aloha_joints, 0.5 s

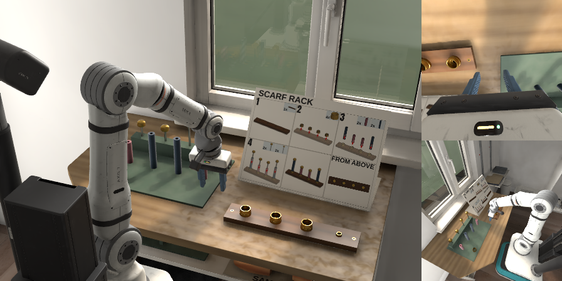R joints 22 0 130 4 41 -24, 416 -130 88, 16 -1 -99, 1 100 -1, 52. Torso joints 331. Base. Camera -860 -609 1038, 81 31 -51, 35 -94 -1
[0.379, 0.007, 2.274, 0.075, 0.713, -0.418, 0.48, 0.331, 0.000, 0.000, 0.000]

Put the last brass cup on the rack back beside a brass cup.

[0.039, 0.013, 2.264, -0.003, 0.771, -0.023, 0.48, 0.331, 0.000, 0.000, 0.000]
